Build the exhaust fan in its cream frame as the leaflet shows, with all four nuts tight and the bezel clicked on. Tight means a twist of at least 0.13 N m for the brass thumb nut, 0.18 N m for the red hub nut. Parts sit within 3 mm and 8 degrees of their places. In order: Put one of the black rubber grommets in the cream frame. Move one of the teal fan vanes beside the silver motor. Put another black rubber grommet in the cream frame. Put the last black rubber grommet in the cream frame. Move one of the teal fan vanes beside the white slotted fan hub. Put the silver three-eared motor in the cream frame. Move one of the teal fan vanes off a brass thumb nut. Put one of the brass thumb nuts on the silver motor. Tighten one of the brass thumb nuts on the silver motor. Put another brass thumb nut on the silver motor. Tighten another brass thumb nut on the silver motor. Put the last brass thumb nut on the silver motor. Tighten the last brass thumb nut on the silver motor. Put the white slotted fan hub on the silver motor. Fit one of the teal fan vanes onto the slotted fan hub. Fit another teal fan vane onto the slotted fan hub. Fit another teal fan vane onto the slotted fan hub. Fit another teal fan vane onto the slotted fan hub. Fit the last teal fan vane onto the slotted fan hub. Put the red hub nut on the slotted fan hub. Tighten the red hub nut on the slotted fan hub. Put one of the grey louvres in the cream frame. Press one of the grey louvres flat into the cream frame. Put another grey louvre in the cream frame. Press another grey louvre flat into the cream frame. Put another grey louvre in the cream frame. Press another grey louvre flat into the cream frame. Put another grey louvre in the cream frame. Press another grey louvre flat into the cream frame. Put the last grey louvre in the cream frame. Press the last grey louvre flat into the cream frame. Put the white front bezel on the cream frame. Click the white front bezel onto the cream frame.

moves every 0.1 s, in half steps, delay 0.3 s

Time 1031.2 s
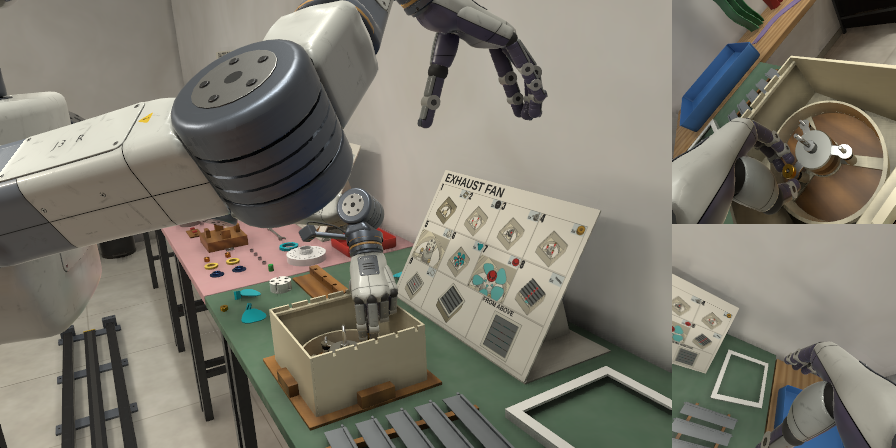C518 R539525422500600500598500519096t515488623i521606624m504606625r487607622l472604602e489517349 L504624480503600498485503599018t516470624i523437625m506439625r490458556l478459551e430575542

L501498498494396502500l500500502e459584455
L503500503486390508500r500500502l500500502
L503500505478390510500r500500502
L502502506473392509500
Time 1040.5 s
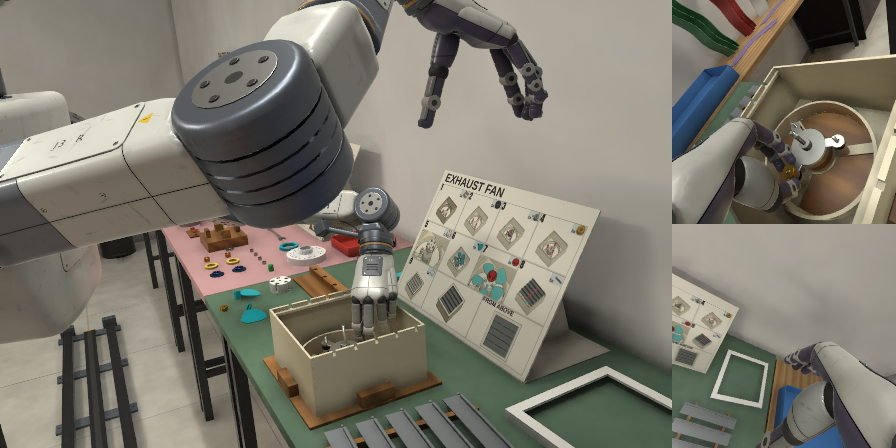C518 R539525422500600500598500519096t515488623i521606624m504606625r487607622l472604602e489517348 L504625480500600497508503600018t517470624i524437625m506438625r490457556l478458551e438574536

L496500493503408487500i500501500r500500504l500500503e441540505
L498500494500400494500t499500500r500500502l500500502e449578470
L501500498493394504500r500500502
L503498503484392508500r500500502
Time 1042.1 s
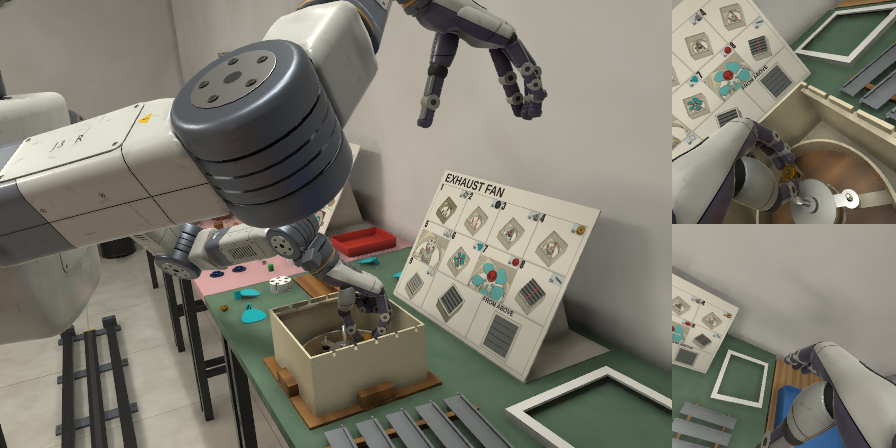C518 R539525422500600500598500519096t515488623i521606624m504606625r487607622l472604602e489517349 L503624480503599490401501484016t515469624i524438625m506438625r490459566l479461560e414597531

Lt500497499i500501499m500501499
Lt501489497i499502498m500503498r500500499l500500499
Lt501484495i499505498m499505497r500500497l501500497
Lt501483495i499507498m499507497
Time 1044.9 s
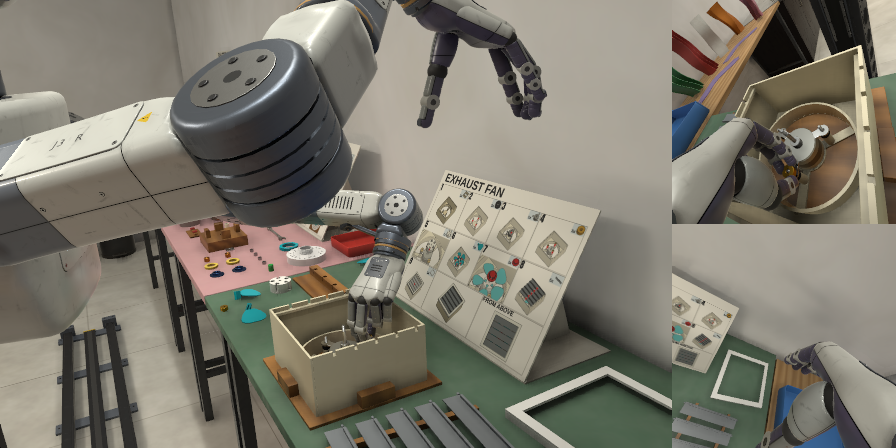C518 R539525422500600500598500519096t515488623i521606624m504606625r487607622l472604602e489517349 L504624480495600498551505586009t515465624i524442625m506443625r490457556l478458551e447571528

L499500496t501486496i498508497m500505498
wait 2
L499500498500492500500t501487496i498507497m500504498
L499500498499478498500t500495498i499503499m500501499
L498500499498444494500t500501500i500499500m500499500e451510550
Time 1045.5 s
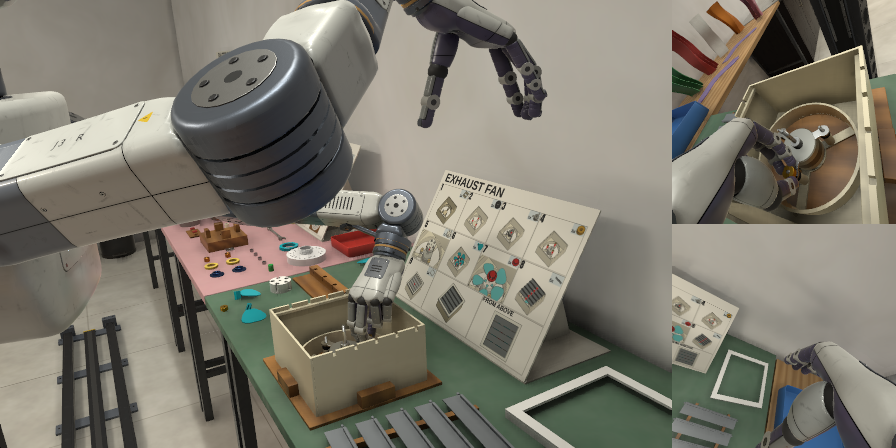C518 R539525422500600500598500519096t515488623i521606624m504606625r487607622l472604602e489517349 L504624480495600498551504586009t515466624i524442625m506443625r490457556l478458551e447572527

L498500501498414492500t500503500i500497500m500497500
L496500501497396490500t500504500i500495500m500495500
L496500501499394488500
L496500499502398485500
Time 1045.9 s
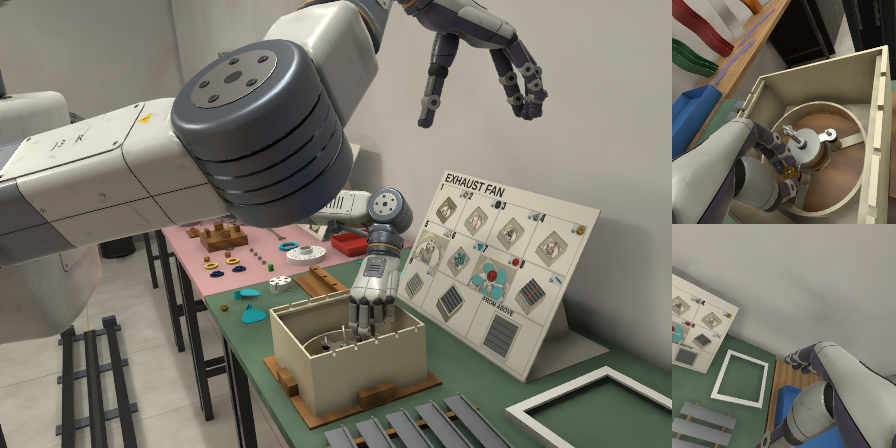C518 R539525421500600500598500519096t515488623i521606624m504606625r487607622l472604602e489517348 L504624479496600498537503593011t515468624i524442625m506443624r490457556l478458551e443573532

L495500497506404484500t501500500i500498500m500497501r500502502l500501501
L497500495505406488500r500502506l501502505e440534509
L498500494500400494500r500500505l500501504e447572472
L502500499492394502500i500499500m501498500r500501503l500501503
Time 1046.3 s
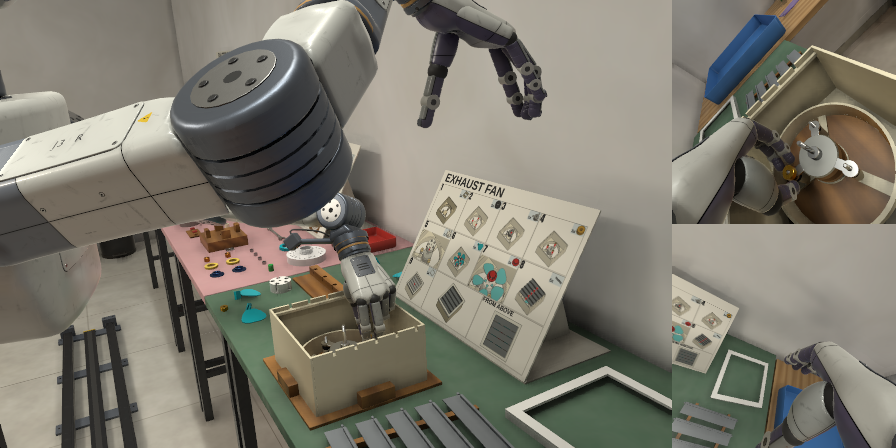C518 R539525422500600500598500519096t515488623i521606624m504606625r487607622l472604602e489517348 L503624480507600500461503592019t515472624i524437625m506438624r490457556l478458551e426575544

L503500503486392508500r500500502l500500502
L504502507478392510500r500500502
L502502506473390509500r500500502
L502502506479416507500r500500502l500500502
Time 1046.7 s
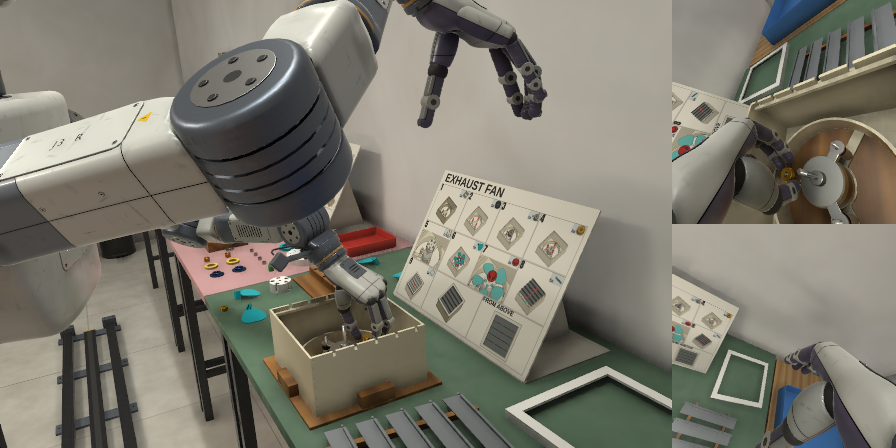C518 R539525421500600500598500519096t515488623i521606624m504606625r487607622l472604602e489517348 L503624479507600504412504548021t515471624i524435625m506435625r490459561l478460555e416585542

L499502504489454505500r500500502
Lr500500502
Ll501500501
Lr500501501
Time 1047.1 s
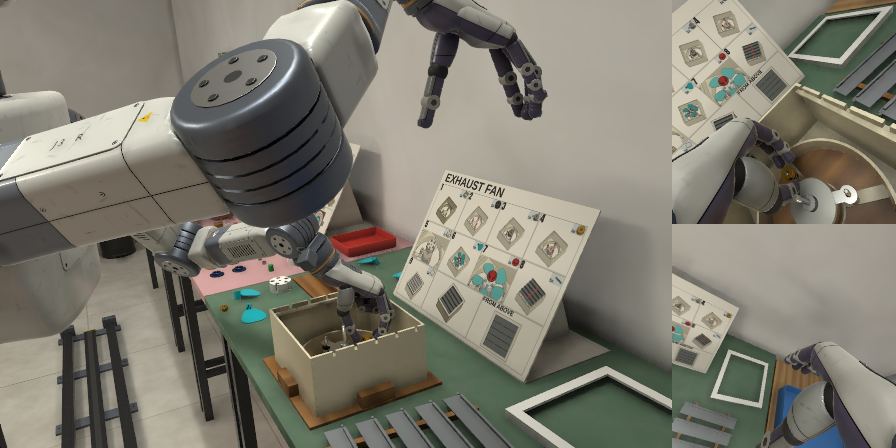C518 R539525421500600500598500519096t515488623i521606624m504606625r487607622l472604602e489517348 L503624479503599490401502487022t515471624i524435625m507435625r490459564l478460557e414596532

hold
Ll500501501
hold
L502502501
Lm499500500
Lm499500501
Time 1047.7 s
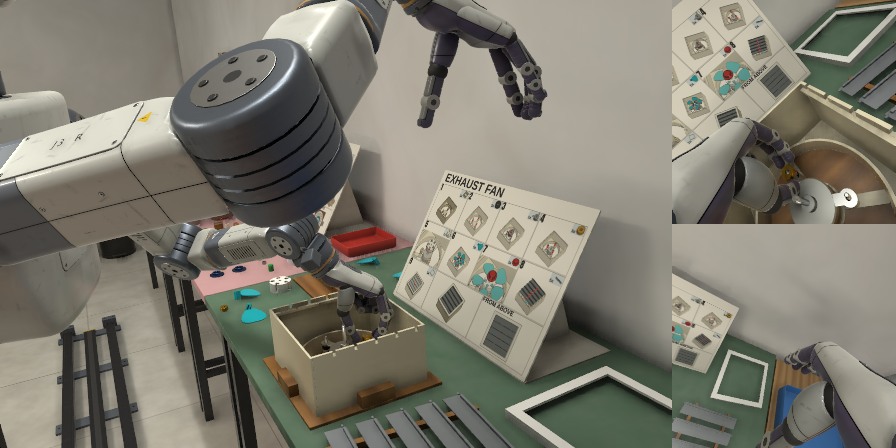C518 R539525421500600500598500519096t515488623i521606624m504606625r487607622l472604602e489517348 L503624480503599490401501484022t515471624i524435625m507435625r490460566l478461559e414597530

Lm499499501
hold
Lt499496500i500504500m500505500
hold
Lt500496500m501506499
Lt500501500i500504500m501506499
Lt500501500m500503500
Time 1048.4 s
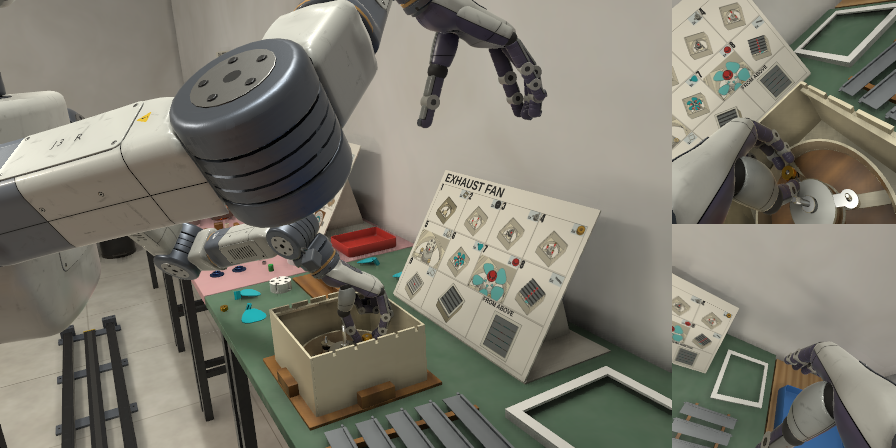C518 R539525421500600500598500519096t515488623i521606624m504606625r487607622l472604602e489517348 L503624480503599490401501484018t515470624i524437625m506438626r490460566l478461560e414597530

Li500504501m499500500
Li500504500
Li500505500
L499500498502506499500t500495499i499503499m500503499
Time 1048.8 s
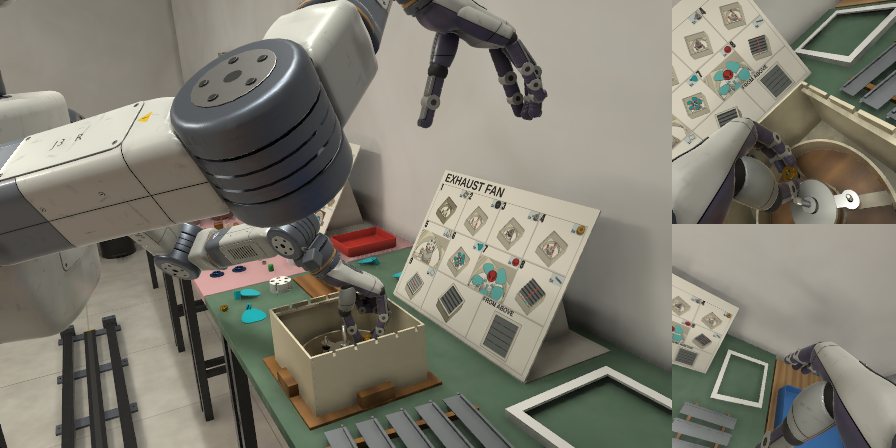C518 R539525422500600500598500519096t515488623i521606624m504606625r487607622l472604602e489517348 L504624480503599490401501484014t515470624i524441625m506442626r490460566l478461560e414597530

L499500498506524498500t501490498i499505498m500506498r500499498l501499498
L499500498514550496500t501484495i498508496m500509496r500500497
L498500499523582492500t501487496i499507497m500507497r500500497l501499497
L497500497528606489500t500487496i498507497m500507497r500500497
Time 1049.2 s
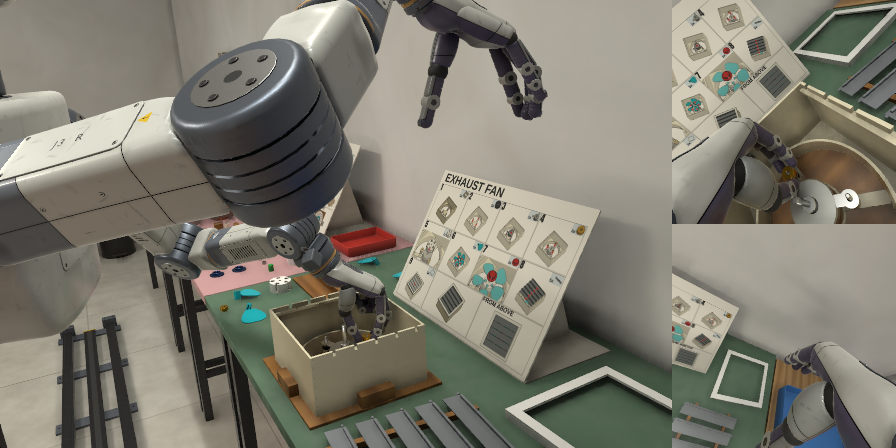C518 R539525421500600500598500519096t515488623i521606624m504606625r487607622l472604602e489517348 L504624480503600490401501485013t515469624i524443626m506441626r490460566l478461560e414597530

L498500499524612488500t498487496m500508497r500500497l500500498
L500502500514610490500i498507497m500508496r500500497l500500498
L501502504502604499500r500500497l500500498
L503500505496598507500l500499498
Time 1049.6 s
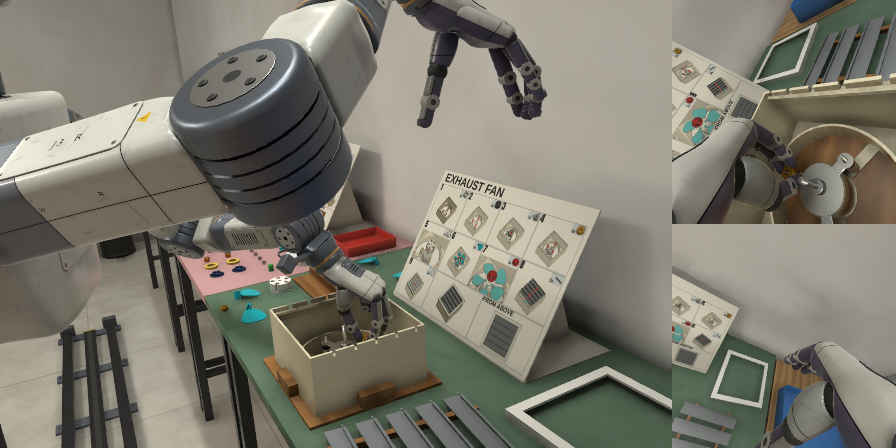C518 R539525422500600500598500519096t515488623i521606624m504606625r487607622l472604602e489517348 L503625479506600504410504542009t517466624i524443625m506442626r490460562l479460556e415589539

L503500505493598512500r500499497l500499498
L505500503493608514500
L504500501496620516500l500499498
L506500498500624515500t498487496r499499499
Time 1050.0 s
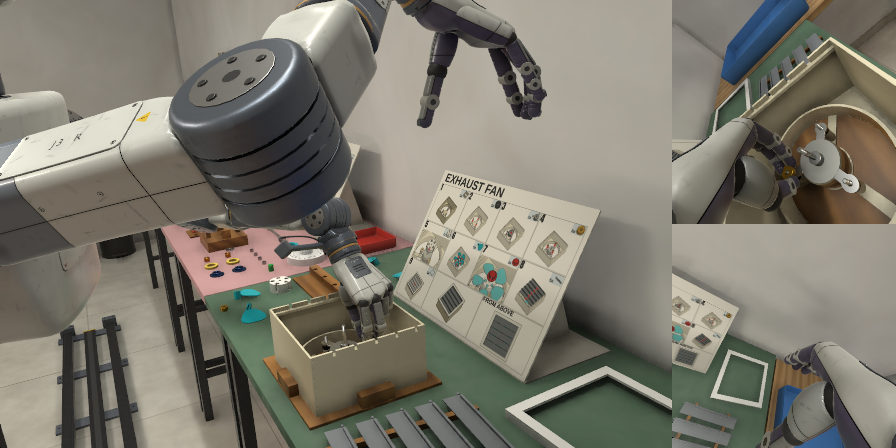C518 R539525421500600500598500519096t515488623i521606624m504606625r487607622l472604602e489517348 L503625480508600501457502590009t517466624i524443625m506443625r490460559l479459554e421578545

L503500497501612512500t498488496m500505498e607462420
L499498498502570508500t497488496i499510497m500502499r500499499
Lt501486495i499512496m500501499r500498499
Lt503488496
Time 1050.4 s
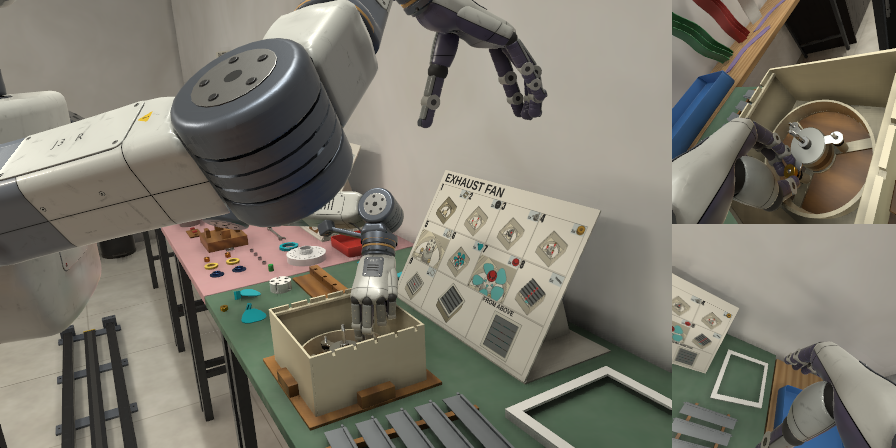C518 R539525422500600500598500519096t515488623i521606624m504606625r487607622l472604602e489517349 L504625479497600497533504594009t517467624i523439626m506447623r490459557l478458552e439575534

L494498508
hold
L494498508502494499500t504492498i499509497m500498501r500501501l500500501
L494498508500484500500t503500500i500503499m500493503r500501502l501501504
